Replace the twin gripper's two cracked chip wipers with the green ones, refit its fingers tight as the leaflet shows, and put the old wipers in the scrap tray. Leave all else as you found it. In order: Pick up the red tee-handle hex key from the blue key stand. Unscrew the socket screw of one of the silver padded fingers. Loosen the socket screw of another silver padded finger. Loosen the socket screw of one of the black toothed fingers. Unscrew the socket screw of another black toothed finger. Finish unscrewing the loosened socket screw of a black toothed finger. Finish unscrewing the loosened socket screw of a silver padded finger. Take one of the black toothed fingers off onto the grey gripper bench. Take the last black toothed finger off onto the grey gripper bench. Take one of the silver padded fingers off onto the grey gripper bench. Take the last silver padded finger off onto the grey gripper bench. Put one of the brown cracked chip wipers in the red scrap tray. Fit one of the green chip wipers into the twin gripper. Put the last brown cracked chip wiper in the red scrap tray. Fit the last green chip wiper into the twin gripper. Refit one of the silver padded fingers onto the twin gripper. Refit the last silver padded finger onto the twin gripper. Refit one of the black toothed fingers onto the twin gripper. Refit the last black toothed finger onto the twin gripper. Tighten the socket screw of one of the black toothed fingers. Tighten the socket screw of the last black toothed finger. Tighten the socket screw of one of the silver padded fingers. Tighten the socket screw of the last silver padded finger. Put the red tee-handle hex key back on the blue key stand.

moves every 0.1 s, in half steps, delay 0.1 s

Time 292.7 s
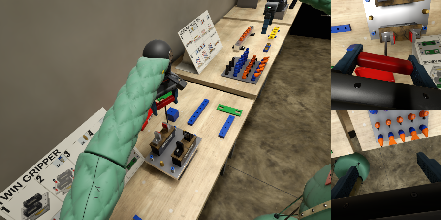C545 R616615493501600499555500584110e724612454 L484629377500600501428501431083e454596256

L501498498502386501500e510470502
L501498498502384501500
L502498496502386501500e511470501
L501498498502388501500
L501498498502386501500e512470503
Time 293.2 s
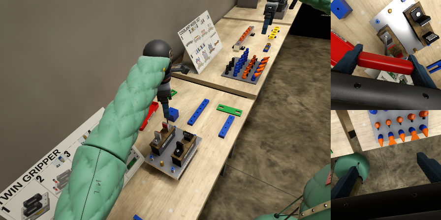C545 R616615493501600499555500584110e724612454 L484628377499600500522501402083e457587254

L499498497502386501500
L499498497502386501500e515466505
L499498497502388501500
L501498498502386501500e518462508
L501498498500388500500
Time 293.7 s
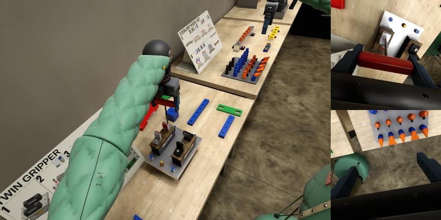C545 R616615493501600499555500584110e724612454 L484628377499600500595501470083e461578252

L499498497500386500500e521460508
L499498497502386501500
L499496497501386503500
L499496497499386502500e525456512
L499496497500384500500
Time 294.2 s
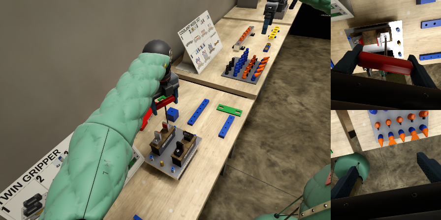C545 R616615493501600499555500584110e724612454 L484628377500600500576500566083e466568251

L500496496502388501500e530454512
L502496496501388503500
L502496496499386502500
L501496498499388502500e537452520
L499496497500384500500
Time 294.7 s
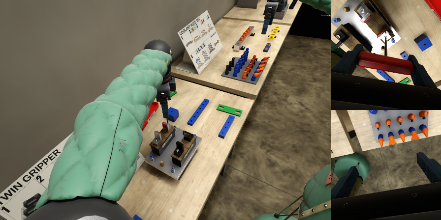C545 R616615493501600499555500584110e724612454 L484628377500600500482500598083e474555251

L500496496500396500500e541452521
L500492496502440501500
L499486497501492503500
L499470497499522502500
L500458496500540500500
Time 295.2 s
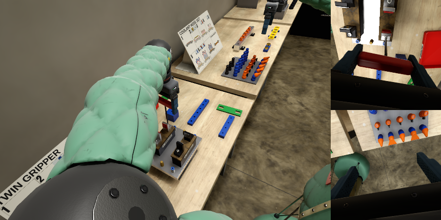C545 R616615493501600499555500584110e724611454 L484627377500600500425500566083e482545252

L503468495500570500500
L502486496500598500500
L499500497500610500500e457556511
L499500497500614500500
L501498498500614500500
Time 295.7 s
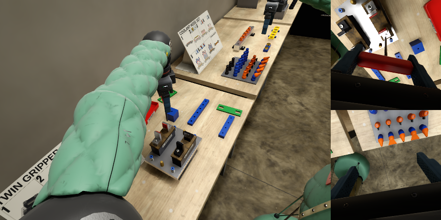C545 R616615493501600499555500584110e724611454 L484622376500600500484500599083e475553250

L503498499500614500500e466554515
L503498499500614500500
L502498496499612502500
L502498496500614500500e473548516
L500498496500616500500
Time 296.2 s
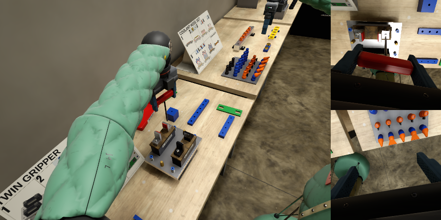C545 R616615493501600499555500584110e724612454 L484622377499600499576501565083e467566251

L502496496500612500500
L502498496500612500500e481544517
L502498496500614500500
L502498496500612500500
L501498498500614500500e482544520
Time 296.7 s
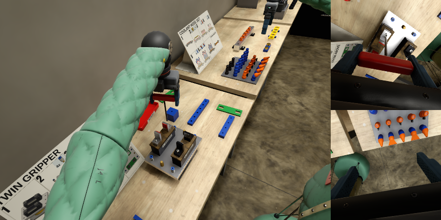C545 R616615493501600499555500584110e724612454 L484622377499600500594501467083e461577252

L501498498500614500500
L502496496500612500500e487536518
L502498496499612502500
L502496496500614500500
L502498496500616500500e490536522
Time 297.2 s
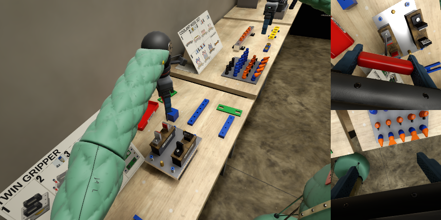C545 R616615493501600499555500584110e724612454 L484622377499600501520501402083e457587254

L499498497500614500500
L502498496499612502500
L501498498499614502500e492536523
L499498497500606500500
L499498497500568500500
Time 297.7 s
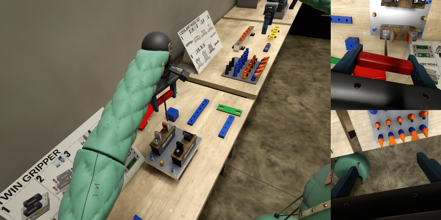C545 R616615493501600499555500584110e724612454 L485622377500600501425501433083e454596257

L502498496500528500500
L502496496
hold
L501498498500502500500
L501508498500510500500
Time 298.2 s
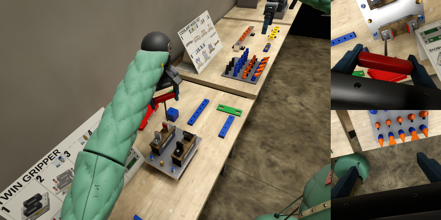C545 R616615493501600499555500584110e724612454 L484622377500600501409501459083e454598257

L500518496500518500500
L500518496500524500500
L500512496500522500500
L502508496500514500500
L502504496e500504509
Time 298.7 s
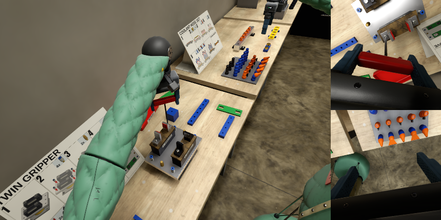C545 R616615493501600499555500584110e724612454 L484626377501600500404501474083e453602258

L502502496e501500507
L502504496
hold
hold
L501498498
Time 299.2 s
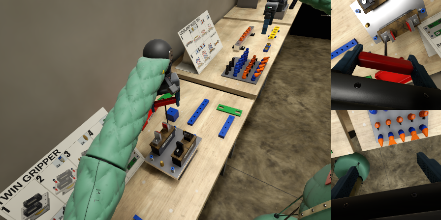C545 R616615493501600499555500584110e724612454 L485628377500600501403501476083e453602257

hold
hold
L502498496
L500500496
hold
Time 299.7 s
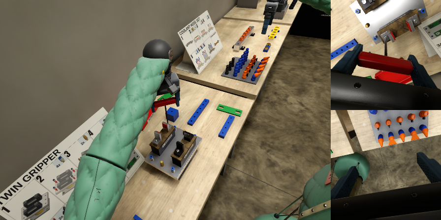C545 R616615493501600499555500584110e724612454 L484628377500600501403500476083e453602257

hold
hold
L502498496
L502496496500494500500
L502496496500458500500
L502496496500416500500
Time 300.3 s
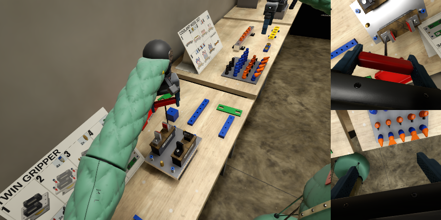C545 R616615493501600499555500584110e724612454 L484628377500600501403501474083e453602257

L504496497500396500500e507474503
L504496497500392500500
L502496496501392498500
L502496496501394498500e507474503
L502498496501392498500
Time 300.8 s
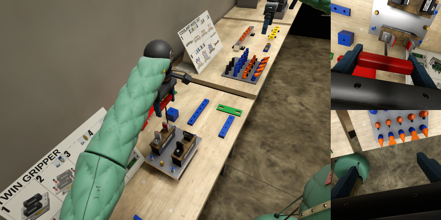C545 R616615493501600499555500584110e724612454 L485628377499600501458501409083e454596255

L502498496501392498500
L502498496501392498500e511472505
L501498498499394497500
L501498498498390499500
L502496496500392500500e511472505
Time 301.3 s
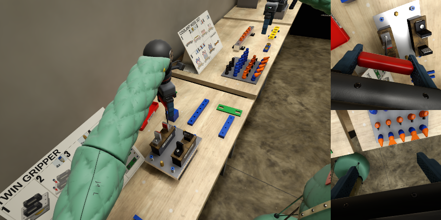C545 R616615493501600499555500584110e724612454 L484628377499600501552501415083e457587254

L500498496500390500500
L500498496500394500500e514468504
L499498497500392500500
L500496496500392500500e516464508
L499496497500390500500
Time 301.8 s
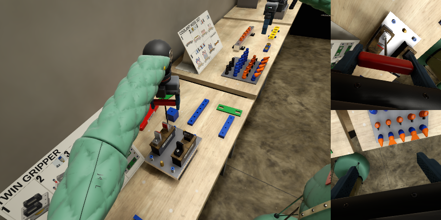C545 R616615493501600499555500584110e724612454 L484628377499600500600501495083e460579252

L499496497500394500500e519462511
L499496497498392499500
L502496496500390500500
L502498496499392502500e524460511
L500498496499392502500
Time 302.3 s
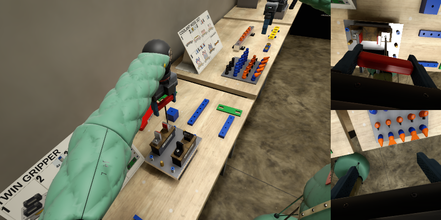C545 R616615493501600499555500584110e724612454 L484628377500600499559500581083e465568251

L500496496500392500500
L500496496500394500500e529458514
L499496497500392500500
L501496498500398500500
L502496496499436502500
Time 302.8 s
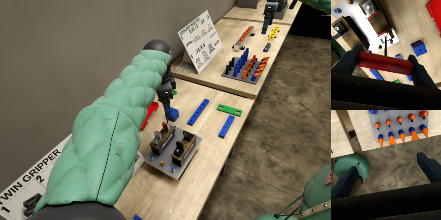C545 R616615493501600499555500584110e724612454 L484628377501600500465500594083e473556251

L502496496500476500500
hold
hold
L499476497500508500500
L500456496500514500500
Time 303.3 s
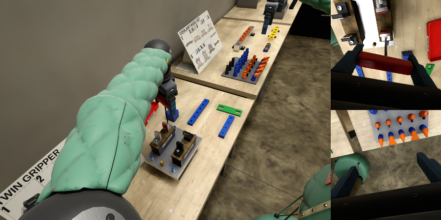C545 R616615493501600499555500584110e724611454 L484628377501600500440501580083e475553251

L497442492e509488504
L490442484500504500500
L467452458
L445474430
L427490415
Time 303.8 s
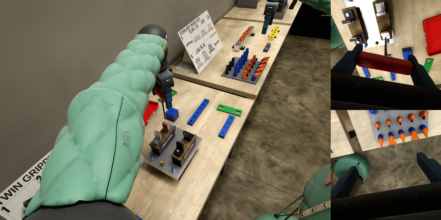C545 R616615493501600499555500584110e724612454 L481616373500600499446501584083e477551246

L423500415
L424504418e487526439
L429506420e490524440
L433508418e490528440
L433510416e490532438
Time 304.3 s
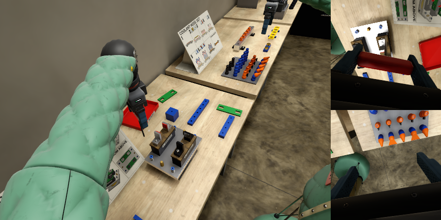C545 R616615493501600499555500584110e724612454 L461616352501600500446501584083e473557226

L433512416e490532442
L432512415e491532443
L431514417e494534446
L430512419e495536449
L429512420e496534456
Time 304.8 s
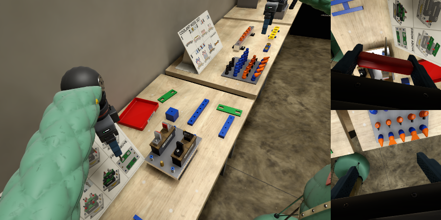C545 R616615493501600499555500584110e724612454 L443620331501600500446501584083e472565207

L431512426e496530461
L444510436e496526471
L459504452e497518483
L478500472
hold
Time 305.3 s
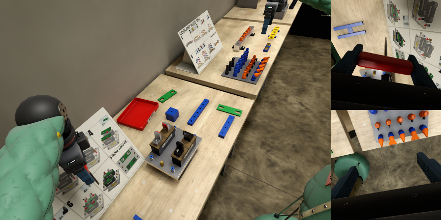C545 R616615493501600499555500584110e724612454 L427623314501600500446501584083e472573195

hold
hold
L500498496
hold
hold
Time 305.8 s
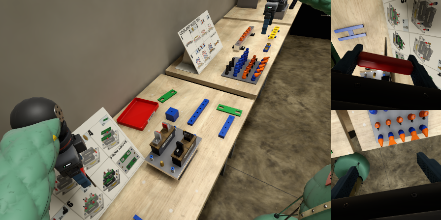C545 R616615493501600499555500584110e724612454 L426623313501600499446501584083e472573194

R503498495499500502500
R503498495498502504500 L501498498
R503498495498502504500e501492498
R502498492498502504500e498490499
R501494489498502504500
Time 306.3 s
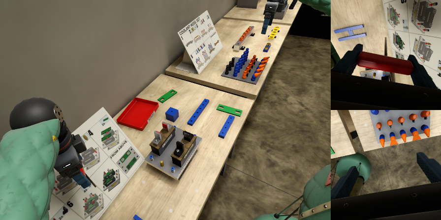C545 R616615493499600498555502583110e724613454 L426623313501600499446501584083e472573195

R501496489496502505500
R501498489495502506500
R499498488495502506500
R499496488495504506500
R497494488494504508500
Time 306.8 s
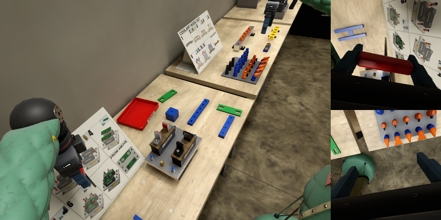C545 R615615491495600494557508582110e725615454 L426623313501600499446501584083e472573195

R496494485494504508500
R494494484494504508500e491522509
R492494483493502510500e488528512
R491492482491502509500e483536517
R491490482491504509500e481534517
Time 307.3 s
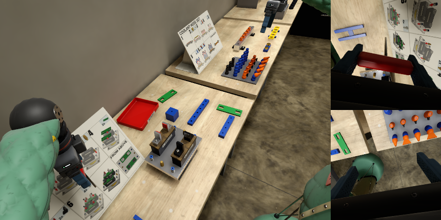C545 R613614488487598489559517579110e725616454 L426623313501600500446501584083e472573194

R489490481491504509500e481536517
R488488479490502511500e478538518
R484486477490502511500e475536519
R482484476489502510500e475536519
R482484476489502510500e472532522
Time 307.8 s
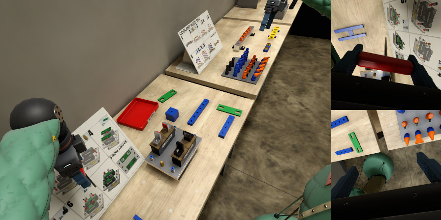C545 R609611484478596481559529576110e724621456 L426623313501600499446501584083e472573194

R483480474489502510500e473534520
R482478472489502510500e473530520
R480478471489502510500
R478476472489500510500
R476478471489500508500e463528522
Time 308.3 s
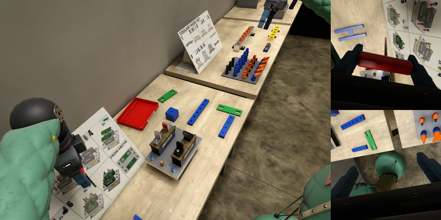C545 R604607478469591472557542571110e721626458 L426623313501600499446501584083e472573195

R471480469489500506500e459526522
R466484464489500504500e458522524 Le495496511
R460492463489498504500e452522526 Le497500512
R450496457493498501500e442522530 Le497504512
R434504452494496499500e429520533
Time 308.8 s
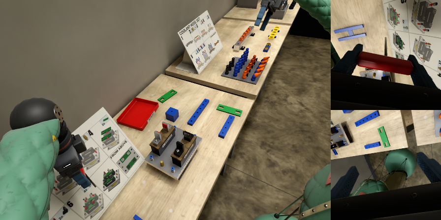C545 R596604471465586464555551567110e714630462 L426624313501600499446501584083e472573195

R428512446495496496500e427512534 Le495502511
R427522444497496492500e426506530 Le496502509
R425524438502494492500e422502530 Le496502509
R424524436504494491500e417498527
R423524429505494489500e412492527 Le494502513
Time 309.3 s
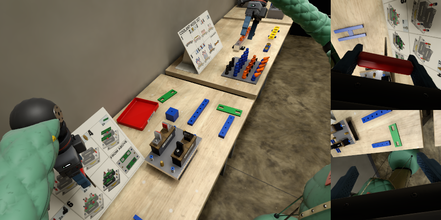C545 R577608458470587460554550567110e697632470 L426623313501600500446501584083e472573194

R426522428507494490500e414486524
R431522426509494491500e415480520
R439518427509496491500e422478516
R444518425511496490500e421472514
R450518428511496490500e418470510
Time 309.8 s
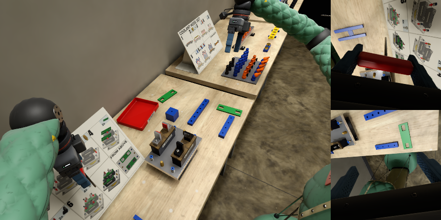C545 R558615440481591464555540573110e676627476 L426623313501600499446501584083e472573194

R455514430511496492500e426468507
R460514435512496493500e428464504
R464514436514496493500e431460501
R469516439514498493500e436462499
R474514443514498493500e442460497
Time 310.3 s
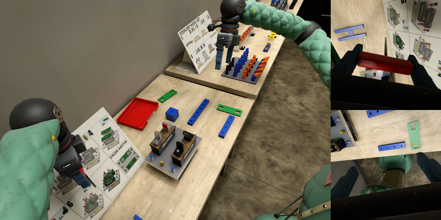C545 R546620422490596474555527579110e659618477 L426623313501600499446501584083e472573194

R479512450511498494500e447464495
R484512455511498494500e452462493
R486512460513500495500e455462492
R487510461513500495500e455464492
R490510464511500496500e460470492
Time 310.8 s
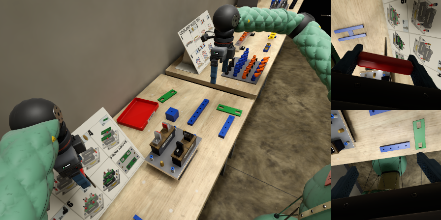C545 R540624410496599486556514582110e647607476 L426623312501600500446501584083e472573194

R492508470510500498500e465470490
R495508478508500497500e471474491
R497506479508500497500e471476491
R500506482508500497500e475480493
R501504485507500499500e477486493
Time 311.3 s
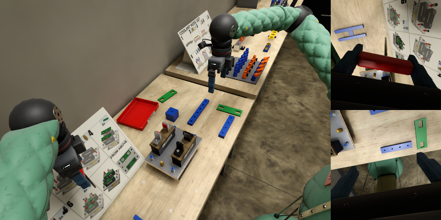C545 R537627403500600495556504583110e640598473 L426623312501600500446501584083e472573194

R501502489504500500500e482492496
R501500494503500499500e484496497
R500500496e486498498
hold
hold
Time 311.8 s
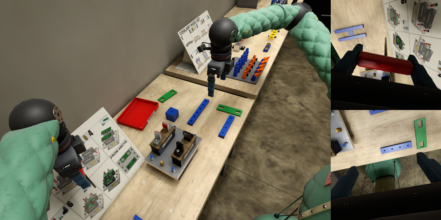C545 R537628400501600499556500583110e637595472 L426624312501600500446501584083e472573194

hold
hold
R504498500
R505496498
R505496498
R504496500
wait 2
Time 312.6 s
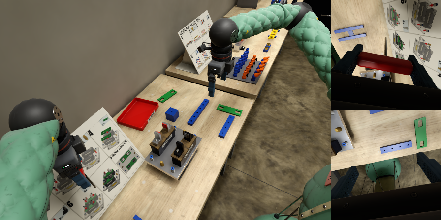C545 R537628400501600499556500583110e638595472 L426623312501600500446501584083e472573194

R485504480502500501460
R465510457502500501460
R447516433500500500460e406484478
R438520420500500500460e396482473
R435520417500500500460e391486469
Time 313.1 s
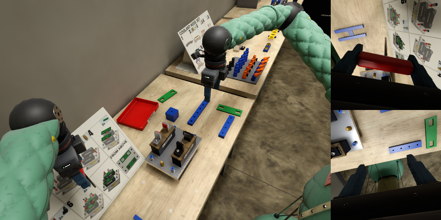C545 R529631390501600499556500583070e627592470 L426624312501600500446501584083e472573194

R435522417499500502462e390494466
R435520421e394494461
R435520421e394494457
R438520425e400500455
R445524430e408506457
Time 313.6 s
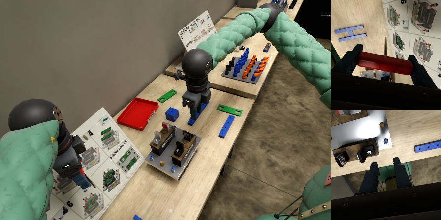C545 R511637369501600500556500583028e600588460 L426623312501600500446501584083e472573194

R465530453e437512470
R482530476
R496520494
hold
hold
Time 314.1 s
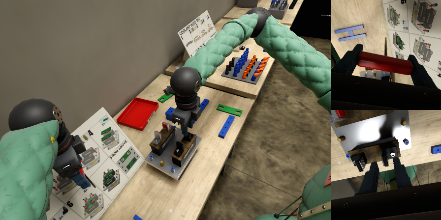C545 R503644360501600499556500583028e587589454 L426623312501600500446501584083e472573194

hold
R499512497
R499526497500498500500
R501532498
R501528498
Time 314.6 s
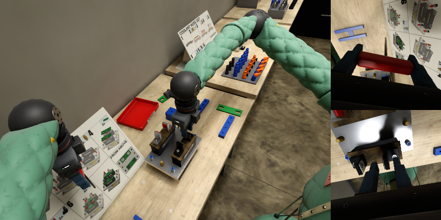C545 R503648360501600499555500583028e586591454 L426624312501600500446501584083e472573194

R502516496500500500500
hold
hold
R504496502500500500472
hold
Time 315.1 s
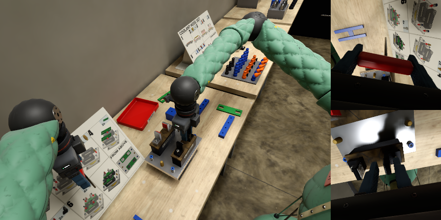C545 R503651359501600499555500583028e584593454 L426623312501600500446501584083e472573194

hold
hold
hold
hold
hold
R503490499
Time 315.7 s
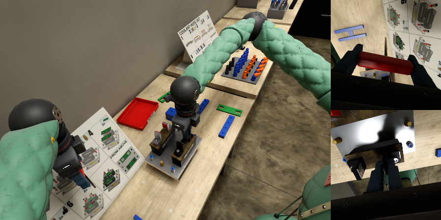C545 R503651359501600499555500583010e585593454 L426624312501600500446501584083e472573194

R503482499
R504474497
R504476497
R503484499
hold
